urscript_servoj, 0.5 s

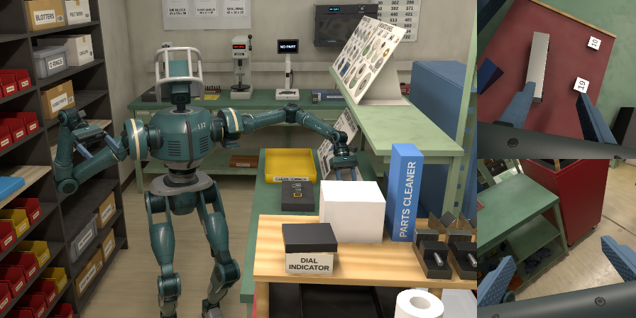R joints 5 61 66 131 -68 103 3, 290 -357 345, 71 48 -52, 57 -82 1, 110. L joints 61 101 -72 87 -67 48 -30, 420 605 103, 57 -9 -82, -15 -99 1, 54. Torso joints 345. Base. Camera 1907 -429 887, -88 32 -35, 35 94 -2
servoj([0.0921, 1.0577, 1.1477, 2.2864, -1.1838, 1.7897, 0.0553]) # right
rq_move(0) # right
servoj([1.0581, 1.7611, -1.2552, 1.5247, -1.1641, 0.8298, -0.5174]) # left
rq_move(131) # left
set_torso([0.345])
set_base([0.000, 0.000, 0.0000])

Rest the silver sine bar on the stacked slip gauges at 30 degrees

servoj([1.0374, 1.6457, -1.2021, 1.3584, -1.2720, 0.9137, -0.4448]) # left
set_base([0.000, 0.000, -0.0005])
